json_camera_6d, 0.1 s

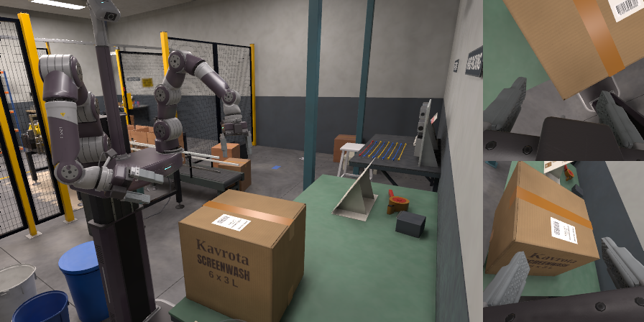R -271 86 861, 81 26 53, 56 -63 -54, 94. L -16 -32 1153, 11 99 6, -93 13 -33, 94. Base. Camera 806, -3 -96 -29
{"right": {"position": [-0.271, 0.086, 0.861], "rotation": [-0.201, -0.730, 0.653, 0.556, -0.634, -0.537], "gripper": 0.094}, "left": {"position": [-0.016, -0.032, 1.153], "rotation": [0.337, 0.018, -0.941, -0.935, 0.125, -0.332], "gripper": 0.094}, "base": [0.000, 0.000, 0.000]}

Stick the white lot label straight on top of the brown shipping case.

{"done": true}
